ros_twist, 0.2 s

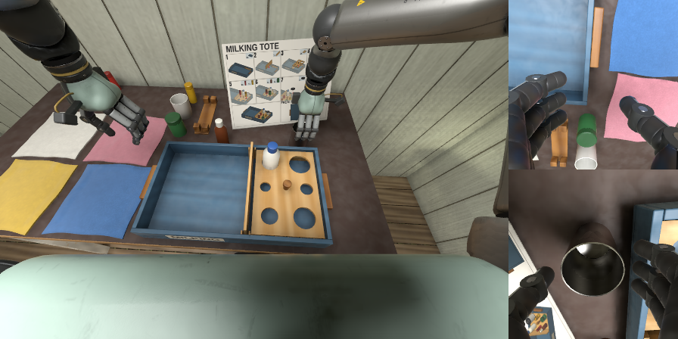R 591 -173 903, 0 0 -100, -100 5 0, 82, tips 0 -51 145, 23 49 147, 0 49 147, -23 49 147. L 440 326 1035, -1 2 -100, 5 100 2, 56, tips 0 37 145, 23 -35 147, 0 -36 147, -23 -35 147. Base. Head 0 58. Camera 124 1 1367, 53 0 -85, 0 -100 0

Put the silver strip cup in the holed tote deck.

right_twist: {linear: {x: -0.004, y: 0.004, z: -0.077}, angular: {x: 0.00, y: 0.00, z: 0.02}}
right_gripper: {position: 0.079}
right_thumb: {thumb_x: 0.000, thumb_y: 0.000, thumb_z: 0.000}
right_index: {index_x: 0.000, index_y: -0.005, index_z: 0.000}
right_middle: {middle_x: 0.000, middle_y: -0.005, middle_z: 0.000}
right_ring: {ring_x: 0.000, ring_y: -0.005, ring_z: 0.000}
left_twist: {linear: {x: 0.000, y: 0.000, z: 0.000}, angular: {x: 0.00, y: 0.00, z: 0.00}}
left_gripper: {position: 0.056}
left_thumb: {thumb_x: 0.000, thumb_y: 0.000, thumb_z: 0.000}
left_index: {index_x: 0.000, index_y: 0.000, index_z: 0.000}
left_middle: {middle_x: 0.000, middle_y: 0.000, middle_z: 0.000}
left_ring: {ring_x: 0.000, ring_y: 0.000, ring_z: 0.000}
cmd_vel: {linear: {x: 0.000, y: 0.000}, angular: {z: 0.00}}
head: {pan: 0.00, tilt: 0.00}
